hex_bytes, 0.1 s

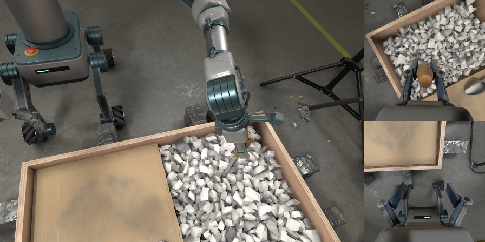R -368 499 269, 0 100 0, -96 0 -29, 96. L 217 526 265, 47 88 -10, -20 0 -98, 28. Camera 981, 7 83 55, 100 -8 0

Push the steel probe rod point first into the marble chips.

8008008008008008000007FF7FE8098238077ABFFF
